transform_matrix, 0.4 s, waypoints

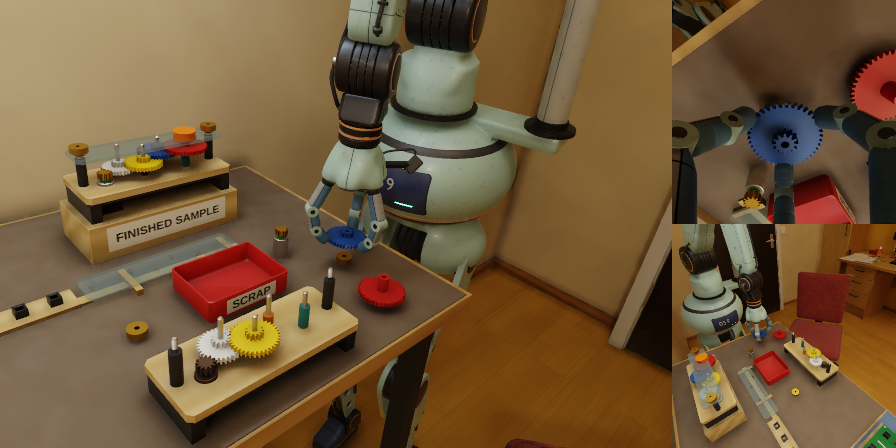R 306 54 56, 0 -1 -100, 93 36 0, 54, tips 0 -34 146, 31 18 147, -31 18 146. Base. Camera 902 434 452, -73 -49 -48, -60 80 10
matrix: -0.355 0.935 -0.001 0.306 0.935 0.355 -0.007 0.054 -0.007 -0.003 -1.000 0.056; gripper: 0.054; thumb: 0.000 -0.034 0.146; index: 0.031 0.018 0.147; middle: -0.031 0.018 0.146
base: 0.000 0.000 0.000

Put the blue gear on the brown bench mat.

matrix: -0.355 0.935 -0.002 0.302 0.935 0.355 -0.008 0.052 -0.007 -0.005 -1.000 0.023; gripper: 0.039; thumb: 0.000 -0.021 0.142; index: 0.013 0.008 0.141; middle: -0.014 0.008 0.140
